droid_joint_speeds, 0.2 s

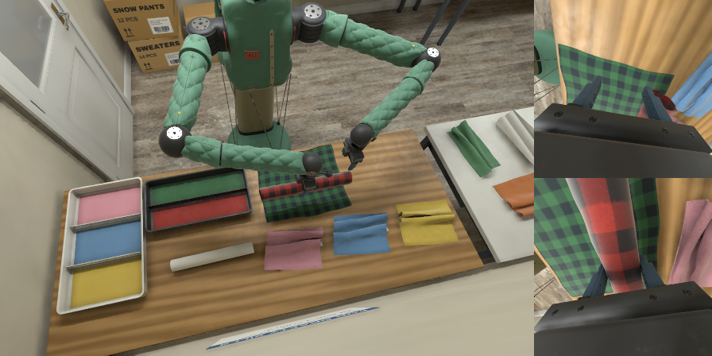R joints 91 20 -100 98 -91 80 -13, 743 78 139, 0 0 -100, 100 1 0, 53. L joints 81 62 -87 119 83 -88 148, 663 308 151, 0 1 -100, 100 1 0, 72. Torso joints 688. Base. Camera 1195 -193 1272, -42 9 -90, 20 98 1

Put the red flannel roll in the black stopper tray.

[0.00, -0.01, 0.00, 0.00, 0.00, 0.00, 0.00, 0.57, 0.00, 0.00, 0.00, 0.00, 0.00, 0.00, -0.01, 0.35, 0.000, 0.000, -0.027, 0.00]
